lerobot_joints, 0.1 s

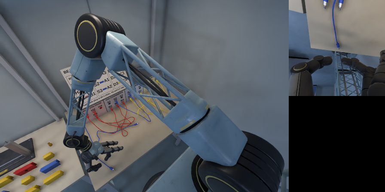R joints -5 67 31 109 135 -40 -30, 467 265 112, -33 -12 -94, 13 -99 8, 24, tips 0 -25 158, 30 125 156, 0 22 160, -30 125 157. Torso joints 818. Camera 142 217 952, 51 -42 -75, -64 -77 0
{"j1.pos": -5.1, "j2.pos": 66.8, "j3.pos": 30.8, "j4.pos": 109.4, "j5.pos": 135.1, "j6.pos": -39.5, "j7.pos": -29.9, "grip.pos": 16, "thumb_x.pos": 0.0, "thumb_y.pos": -24.6, "thumb_z.pos": 157.9, "index_x.pos": 30.3, "index_y.pos": 125.0, "index_z.pos": 156.3, "middle_x.pos": 0.0, "middle_y.pos": 22.4, "middle_z.pos": 160.1, "ring_x.pos": -30.3, "ring_y.pos": 124.8, "ring_z.pos": 157.0, "t1.pos": 817.5}

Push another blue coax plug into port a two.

{"j1.pos": -5.1, "j2.pos": 67.8, "j3.pos": 30.9, "j4.pos": 108.3, "j5.pos": 135.3, "j6.pos": -40.8, "j7.pos": -30.7, "grip.pos": 16, "thumb_x.pos": 0.0, "thumb_y.pos": -24.5, "thumb_z.pos": 157.9, "index_x.pos": 30.3, "index_y.pos": 124.9, "index_z.pos": 156.4, "middle_x.pos": 0.0, "middle_y.pos": 22.5, "middle_z.pos": 160.0, "ring_x.pos": -30.3, "ring_y.pos": 124.9, "ring_z.pos": 156.8, "t1.pos": 817.3}
